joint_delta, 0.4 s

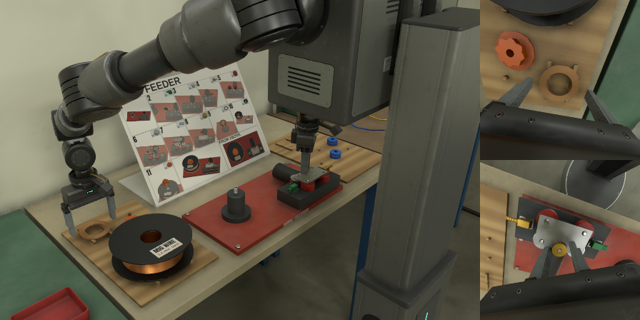R joints 61 29 -108 117 -72 -37 144, 316 -192 99, 0 0 -100, -53 85 0, 36. L joints 62 27 -100 42 -57 0 -74, 573 373 44, 0 0 -100, 3 100 0, 102. Torso joints 939. Base. Camera -414 755 731, 65 -61 -46, -69 -73 -1

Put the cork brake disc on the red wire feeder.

R590481441574500538597500 L486481492461518510489460
